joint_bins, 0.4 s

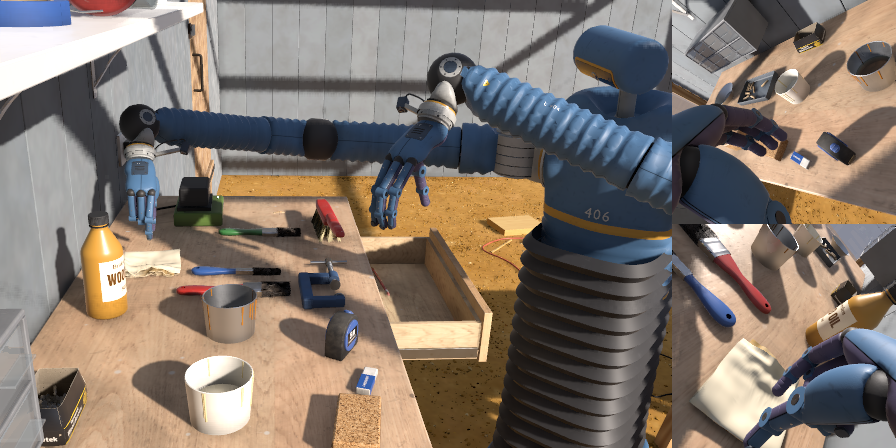R joints 98 59 -74 49 112 -82 -61, 856 -713 227, 0 0 -100, 63 78 0, 24, tips 16 13 144, 15 69 142, 6 36 79, -9 32 71. L joints 108 13 -74 93 64 -100 74, 741 -139 386, 0 0 -100, -100 0 0, 116, tips 15 27 139, 23 -111 142, 6 -111 142, -10 -112 137. Torso joints 241. Camera 1622 431 742, -73 -59 -35, -64 77 3

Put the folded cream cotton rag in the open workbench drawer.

113 133 131 137 133 138 122 50 128 128 128 128 128 128 128 128 128 128 128 128 128 128 128 128 128 128 128 255 128 128 128 128 128 128 128 128 128 128 128 128 128
